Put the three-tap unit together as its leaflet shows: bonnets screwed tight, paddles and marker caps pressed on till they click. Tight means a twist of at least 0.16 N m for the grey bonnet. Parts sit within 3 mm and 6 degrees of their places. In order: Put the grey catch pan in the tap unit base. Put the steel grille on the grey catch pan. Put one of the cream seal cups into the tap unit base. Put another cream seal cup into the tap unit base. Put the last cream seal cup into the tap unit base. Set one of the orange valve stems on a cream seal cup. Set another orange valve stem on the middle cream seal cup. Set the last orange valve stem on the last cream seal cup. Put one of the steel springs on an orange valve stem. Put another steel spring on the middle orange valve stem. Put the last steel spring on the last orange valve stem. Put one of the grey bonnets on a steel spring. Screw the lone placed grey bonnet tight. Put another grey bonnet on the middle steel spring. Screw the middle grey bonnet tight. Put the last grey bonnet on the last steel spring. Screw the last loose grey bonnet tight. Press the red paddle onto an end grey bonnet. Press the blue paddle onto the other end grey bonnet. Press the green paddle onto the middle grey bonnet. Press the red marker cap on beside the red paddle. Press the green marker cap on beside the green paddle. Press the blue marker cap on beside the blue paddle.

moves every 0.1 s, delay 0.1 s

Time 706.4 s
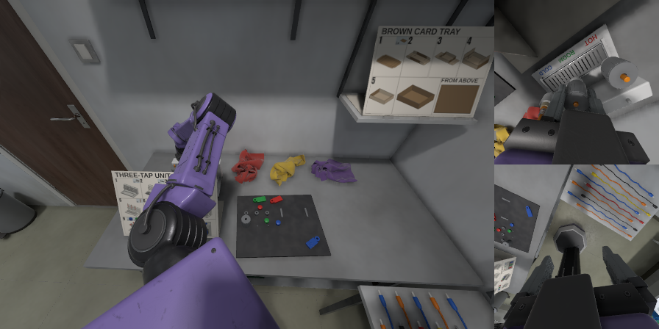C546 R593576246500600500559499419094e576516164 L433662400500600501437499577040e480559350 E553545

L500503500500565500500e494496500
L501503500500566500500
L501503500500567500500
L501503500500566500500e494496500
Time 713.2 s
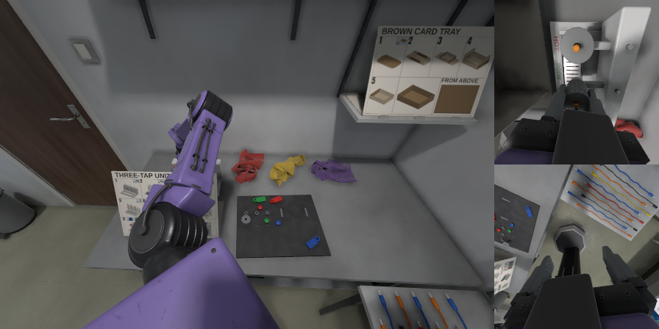C546 R593576246500600499559499419094e576515164 L433663399500600500532500595040e478558350 E553545

L500500500500565500500
L500500500500566500500
L500500500500566500500e491493499
L500500500500566500500
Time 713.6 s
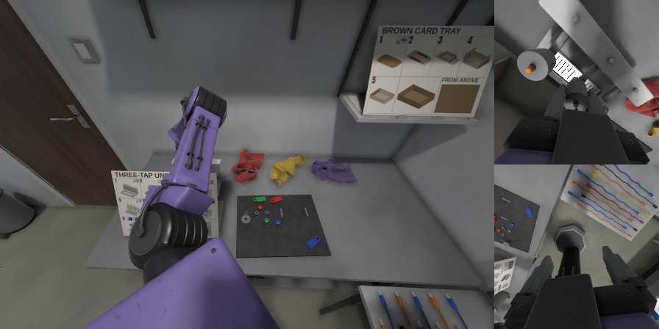C546 R593576246500600499559499419094e576516163 L432663399500600500591500541040e475555350 E553545

L500500500500565500500
L500500500500565500500e489494499
L500500500500566500500
L500500500500566500500
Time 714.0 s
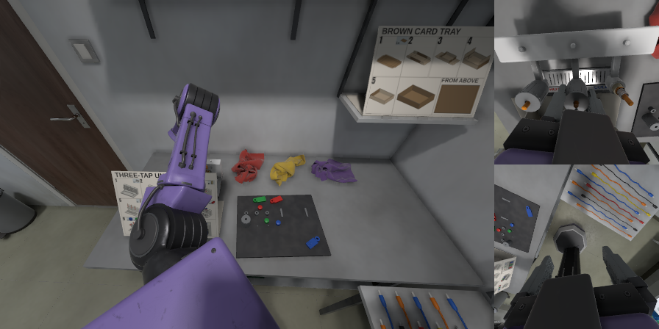C546 R593576246500600499559499419094e577516163 L432663399500600500592500461040e471553349 E553545

L500500500500566500500
L500500500500565500500e486494497
L500500500500565500500
L500500500500566500500
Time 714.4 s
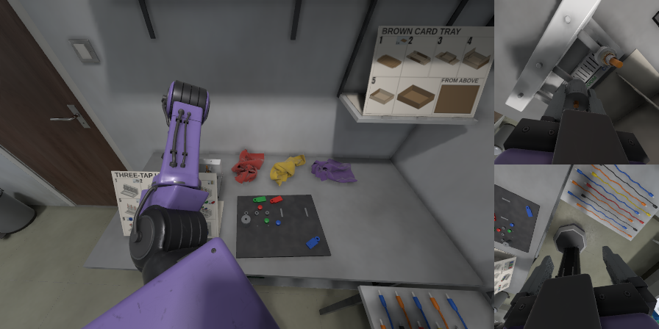C546 R593576246500600499559499419094e577516163 L432663400500600500524500403040e465550348 E553545

L500500499500566500500
L500500499500566500500
L500500499500553500500e487496497
L500500499500531500500
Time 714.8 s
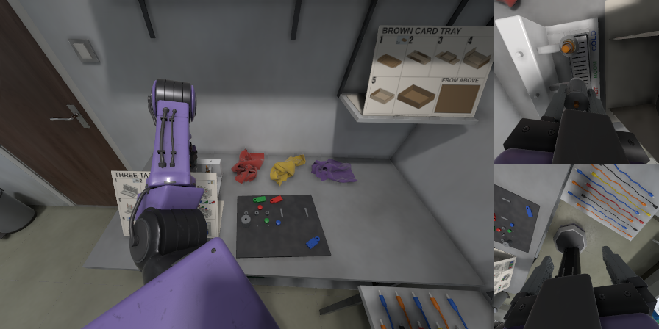C546 R593576246500600499559499419094e577515163 L433663400500600500447500415040e458548347 E553545

hold
hold
hold
L500499499500500500515
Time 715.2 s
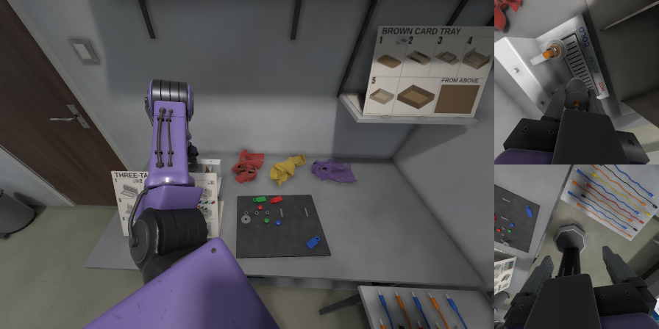C546 R593576246500600499559499419094e576516163 L433663400500600500439500421040e457548347 E553545

L500499499500500500511
hold
hold
L501500500500497500500
L501500501500486500500
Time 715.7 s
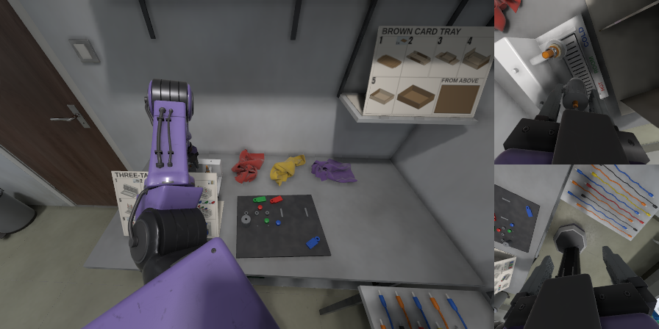C546 R593576246500600499559499419094e576516163 L433663400500600500439500421051e457548347 E553545

L500500500500472500500
L500500500500455500500
L500500499500443500500
L500500500500437500500e520507504
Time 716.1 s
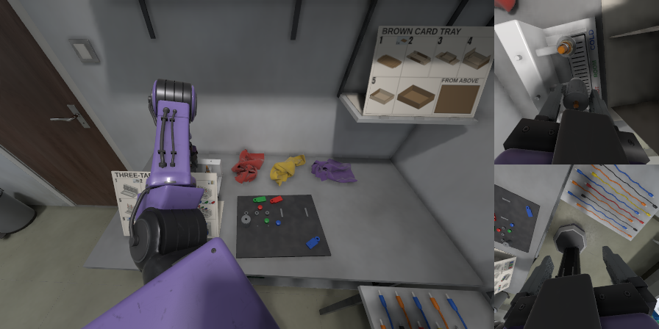C546 R593576246500600499559499419094e577516163 L433663400500600500465500406051e460549347 E553545

L500500500500435500500
L500500500500435500500
L500500500500435500500
L500499500500435500500
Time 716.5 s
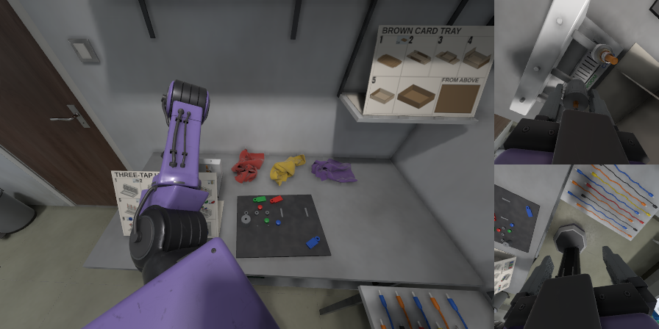C546 R593576246500600499559499419094e576515163 L432663400500600500544500410051e466550348 E553545

L500499500500434500500e515508503
L500500500500434500500
L500500500500435500500
L500500500500435499500e512509502
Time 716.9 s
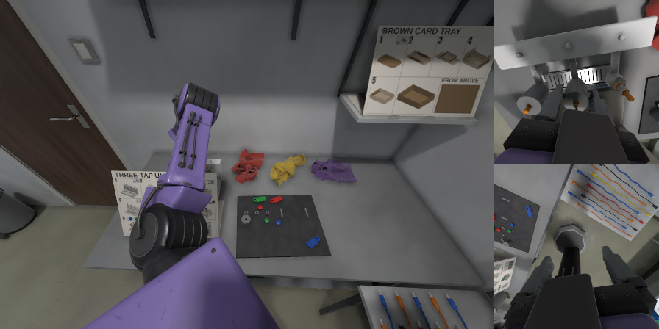C546 R593576246500600499559499419094e576516163 L432663399500600500596500471051e472553349 E553545

L500499500500435499500
L500499500500434500500
L500500500500435500500
L500500500500435500500
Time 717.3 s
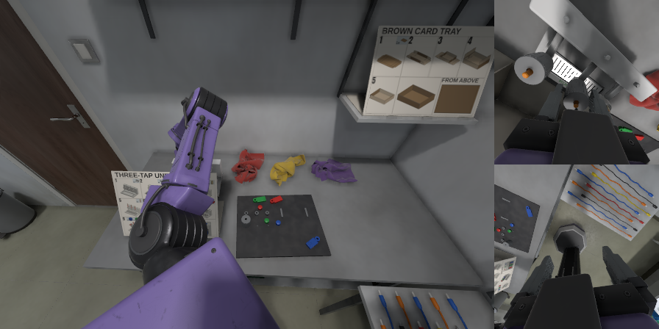C546 R593576246500600499559499419094e576516163 L432663399501600500586500551051e476556350 E553545

L499500500500435500500e507507501
L499500500500434500500
L500500500500434500500
L501500500500434500500e507506500
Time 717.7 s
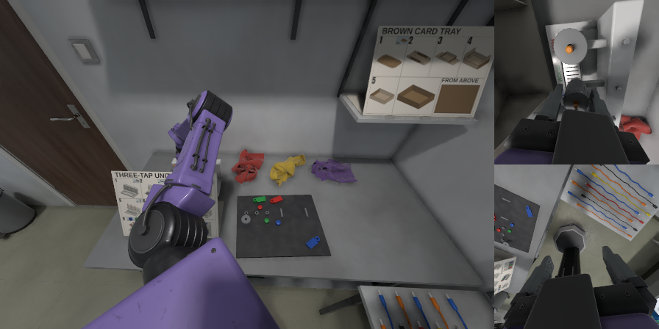C546 R593576246500600499559499419094e576516163 L433663399500600500511500599051e479559350 E553545

L500500500500435500500
L500500500500435500500
L500500499500438500500e505504500
L500500499500457500500
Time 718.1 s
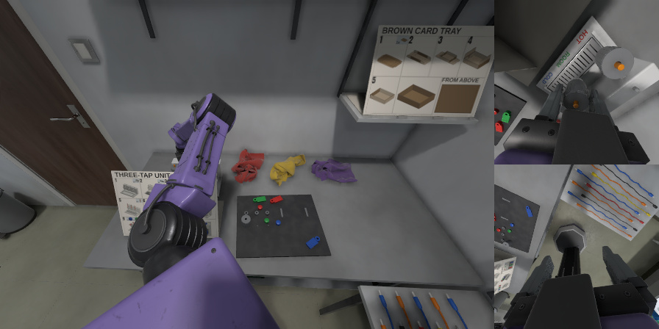C546 R593576246500600499559499419094e576515163 L433663399500600500435500576051e480560350 E553545

L500500500500479500481
L500500500
hold
hold
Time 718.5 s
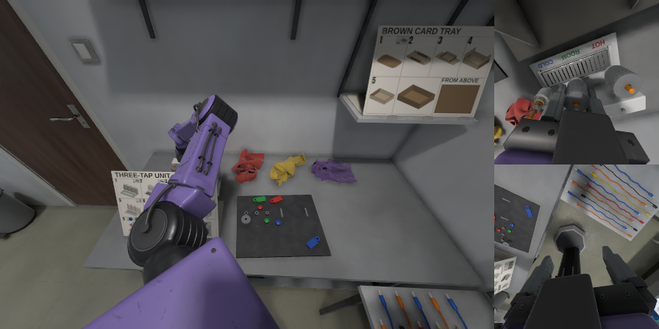C546 R593576246500600499559499419094e576516163 L433663399500600500416500555040e481561350 E553545

L500500500500503500500
L500500500500514500500
L500500500500528500500
L500500500500545500500e498498500
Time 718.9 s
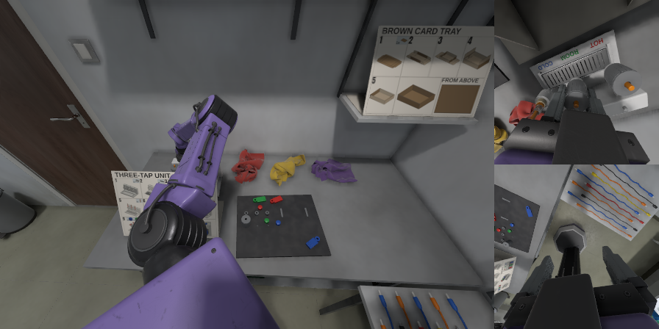C546 R593576246500600499559499419094e576516163 L433663399500600500422500563040e481561350 E553545

L500500500500556500500
L500500500500563500500e498498500
L500500500500565500500
L500500500500566500500
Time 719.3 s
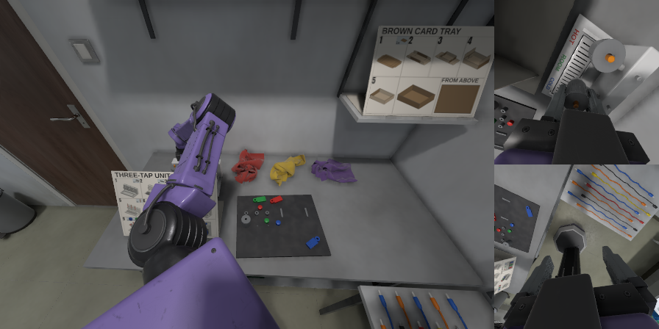C546 R593576246500600499559499419094e576516163 L433663399500600500481500598040e480560350 E553545

L500500500500566500500
L501500500500565500500e495494499
L501500500500565500500
L501500500500566499500
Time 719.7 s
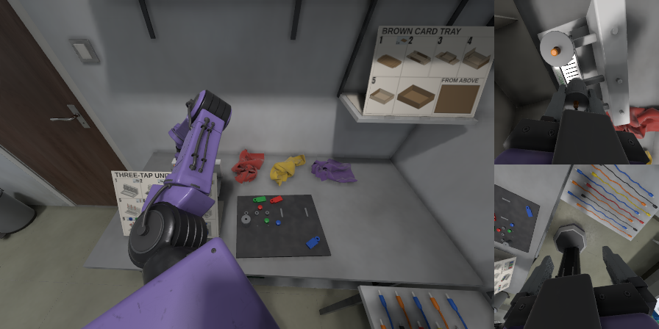C546 R593576246500600499559499419094e577516163 L433663399500600500559500581040e478558350 E553545

L500500500500566499500e491494499
L500500500500566500500
L500500500500565500500
L500500500500565500500
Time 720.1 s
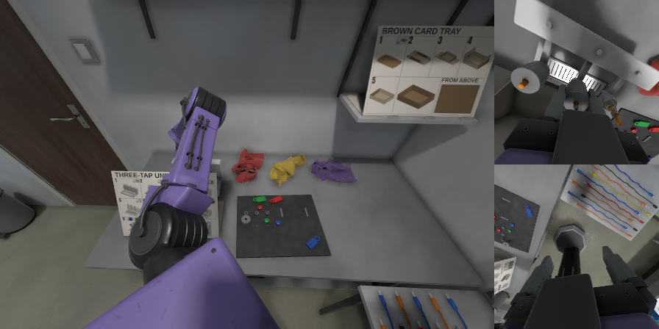C546 R593576246500600499559499419094e576516163 L432663399500600500600500501040e474555350 E553545

L500500500500566500500e488492498
L500500500500566500500
L500500500500566500500
L500500500500565500500e486494498
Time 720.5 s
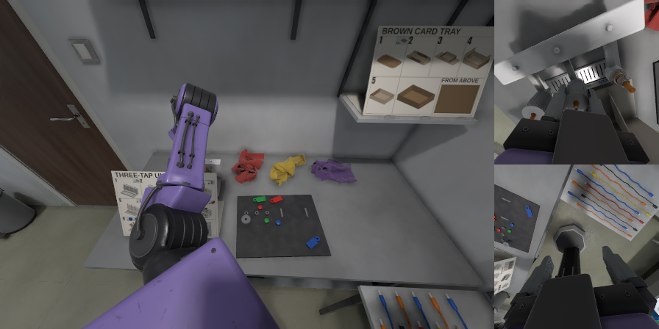C546 R593576246500600499559499419094e576516163 L432663400500600500576500434040e470553349 E553545

L500500500500565500500
L500500500500566500500
L500500500500566500500
L500500500500566500500e484495497
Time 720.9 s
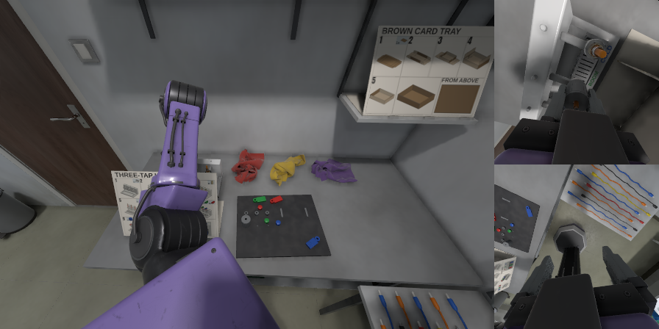C546 R593576246500600499559499419094e576516163 L432663400500600500503500400040e464550348 E553545

L500500500500561500500
L500500500500542500500
L500500500500521500500
hold
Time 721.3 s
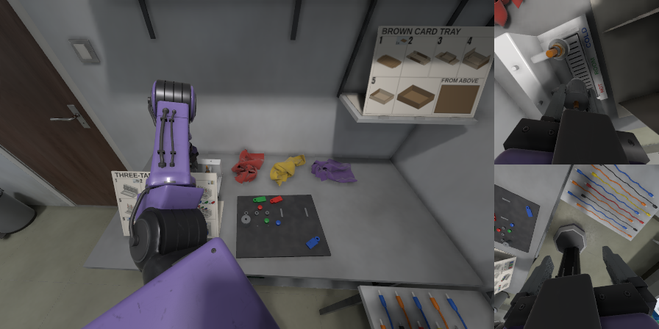C546 R593576246500600499559499419094e576516163 L433664400500600500441500419040e459549347 E553545

hold
hold
L500500500500500500514
L500500500500500500511
hold
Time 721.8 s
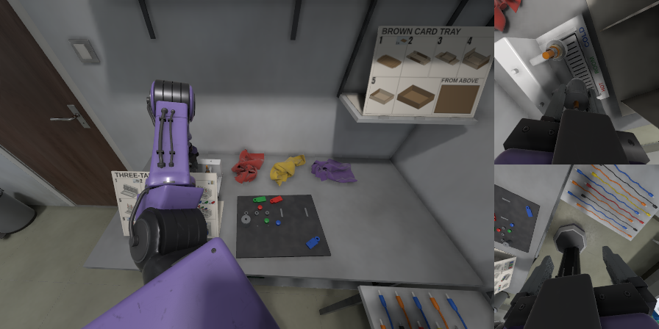C546 R593576246500600500559499419094e576516164 L433664400500600500439500421054e458549347 E553545

hold
L500499500500497500500
L500499499500486500500
L500499499500472500500
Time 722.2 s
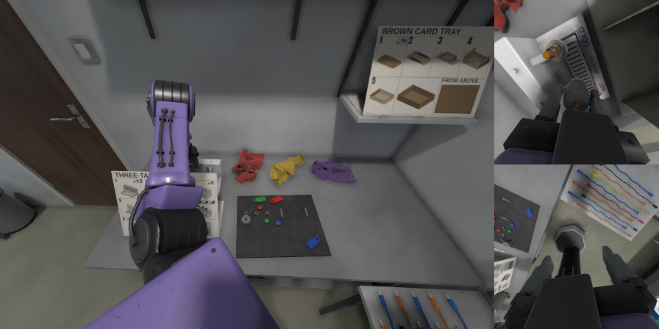C546 R593576246500600499559499419094e576516163 L433664400500600500439500421051e458549347 E553545

L500500500500455500500
L500500500500443500500
L500500501500437500500e520507504
L500500500499435500500
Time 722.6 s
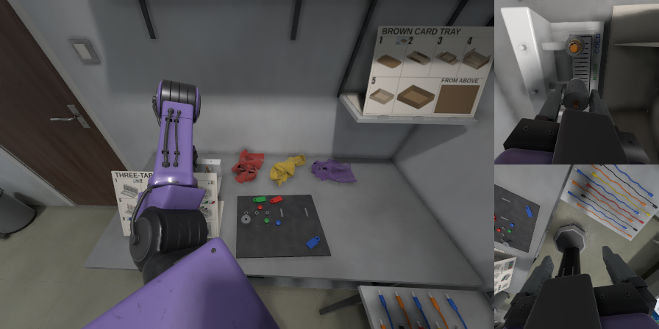C546 R593576246500600499559499419094e577516163 L432664400500600500484500401051e462549348 E553545

L500500500499435500500
L500500500500435500500
L500500500500435500500
L500500500500434500500e516508502
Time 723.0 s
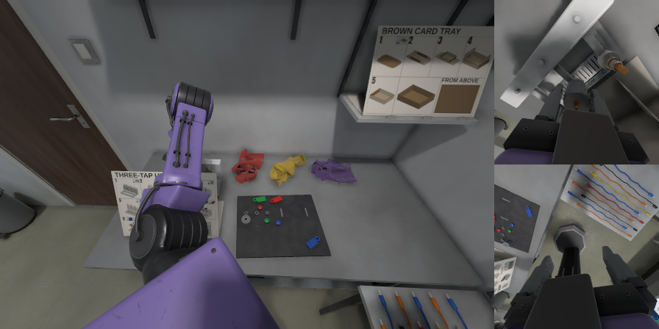C546 R593576246500600499559499419094e576516163 L432664400500600499561500421051e468552349 E553545

L500500499500434500500
L501500500500435500500
L500500499500435500500
L500499500500435500500e512508501
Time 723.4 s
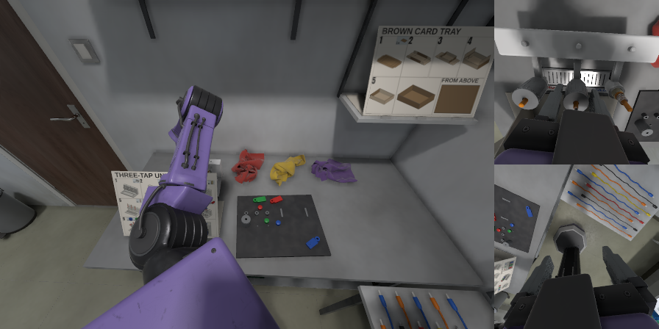C546 R593576246500600499559499419094e576516163 L432664399500600500600500491051e473555350 E553545

L499499500500434500500
L500500500500434500500
L501500500500435500500
L500500500500435500500e507507501
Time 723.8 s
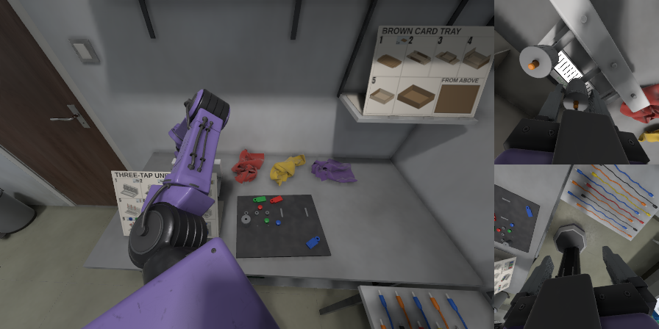C546 R593576246500600499559499419094e576516163 L433663399500600500574500567051e477557350 E553545

L500500500500435500500
L500500500500434500500
L500500499501434500500e507505500
L500500499501434500500
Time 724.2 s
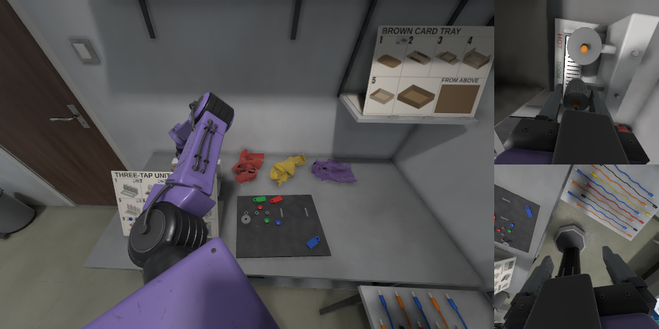C546 R593576246500600499559499419094e576516163 L433664399500600500491500600051e480560350 E553545

L500500499500435500500
L500500500500439500500e504506501
L500500500500457500500
L500500500500479500481
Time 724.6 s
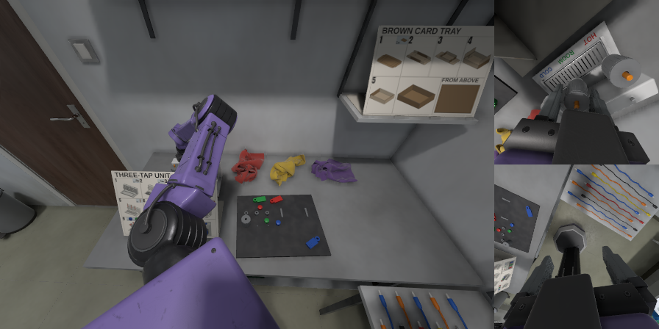C546 R593576246500600499559499419094e576515163 L433663399500600500428500570051e481561350 E553545

hold
hold
hold
L500499500500503500500
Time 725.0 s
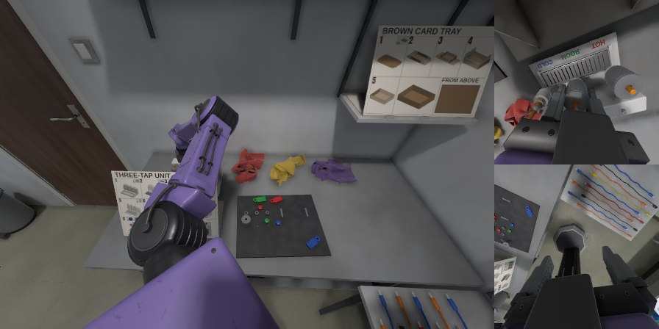C546 R593576246500600499559499419094e577516163 L433664399500600500416500555040e482562350 E553545

L501500500500514500500
L501500500500528500500
L501500500500545500500
L500500500500557500500e497497500
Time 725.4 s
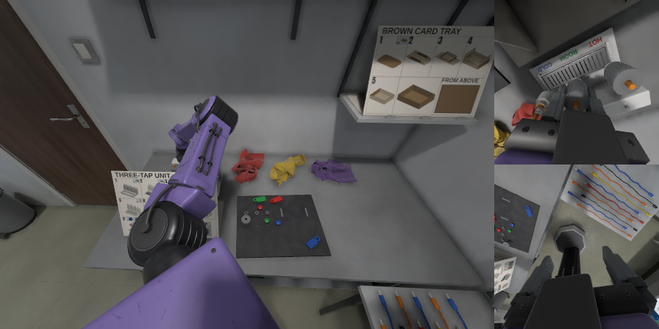C546 R593576246500600499559499419094e576516163 L433664399500600500426500567040e481561350 E553545

L500500500500563500500
L500500500500565500500
L500500499500565500500e495494499
L500500499500566500504
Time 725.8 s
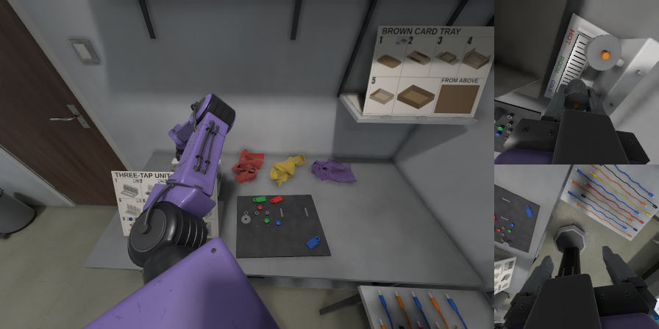C546 R593576246500600499559499419094e576516163 L433664399500600500491500600040e479560350 E553545

L500500500500566500500e494496500
L500500500500566500500
L500500500500565500500e493494499
L500500500500565500500
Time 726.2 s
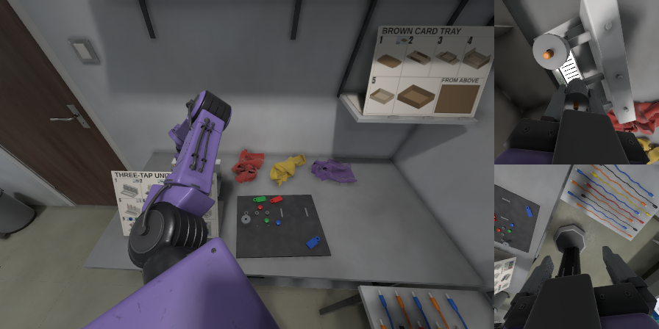C546 R593576246500600499559499419094e576516163 L432664399500600500567500574040e477558350 E553545

L501500500500566500500e493494499
L501500500500566500500
L500500500500566500500
L500500500500565500500e489494499
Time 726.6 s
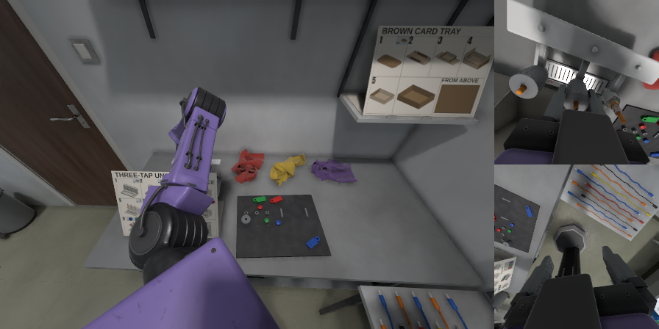C546 R593576246500600499559499419094e577516163 L432664399500600500600500501040e474555350 E553545

L500500499500566500500
L500499499500566500500
L501499499500566500500
L501499499500565500500e486493498
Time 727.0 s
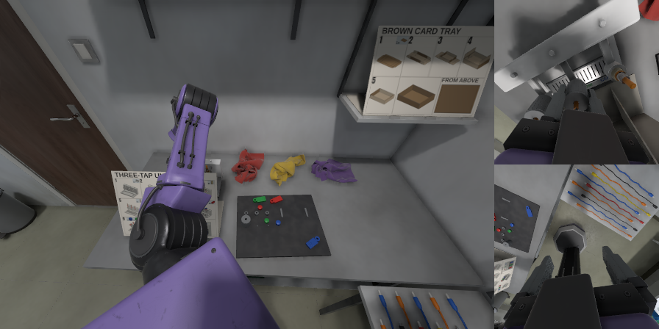C546 R593576246500600499559499419094e576516163 L432664399500600500568500427040e469553349 E553545

L500499499500565500500
L500499499500565500500
L500499500500566500500
L500499500500562500500e485496497
